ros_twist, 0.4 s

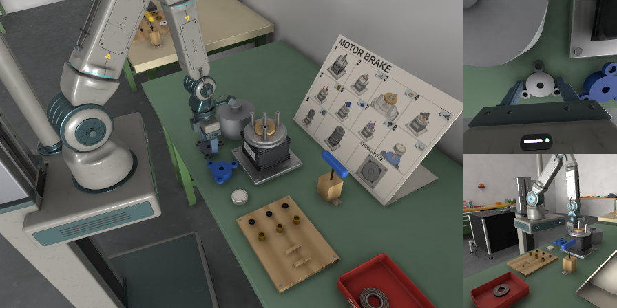R 352 122 15, 0 0 -100, 16 -99 0, 72. Base. Camera 247 -672 737, 15 70 -70, 95 -29 -8

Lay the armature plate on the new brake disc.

twist: {linear: {x: 0.000, y: 0.000, z: 0.000}, angular: {x: 0.00, y: 0.00, z: 0.00}}
gripper: {position: 0.024}
cmd_vel: {linear: {x: 0.000, y: 0.000}, angular: {z: 0.000}}
